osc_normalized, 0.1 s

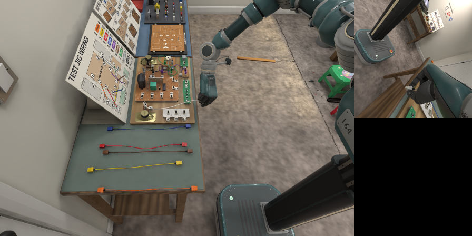R 339 -377 820, 32 8 -94, -30 95 -2, 0, tips 15 35 124, 16 54 126, 6 45 63, -10 42 56, -22 42 51. Base. Camera 478 207 1550, -3 -57 -82, -100 3 1

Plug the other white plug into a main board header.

[0.035, 0.006, 0.067, 0.005, -0.003, -0.054, 1.00, 0.000, 0.000, 0.000, 0.000, 0.000, 0.000, 0.000, 0.000, 0.000, 0.000, 0.000, 0.000, 0.000, 0.000, 0.000, 0.000, 0.000, 0.000]
